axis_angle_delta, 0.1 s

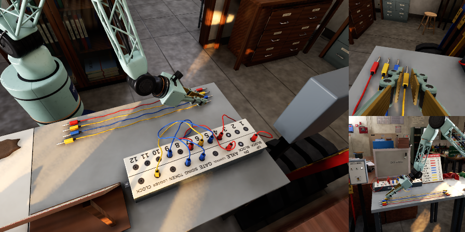R 742 -479 43, 82 0 -57, 0 -100 0, 19. Base. Camera 361 -997 700, 27 56 -79, 93 -38 5

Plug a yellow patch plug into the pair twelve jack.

position: -0.1 -0.1 -1.2; rotation: 0.60 0.10 -0.79 0.1
base: 0.0 0.0 0.0
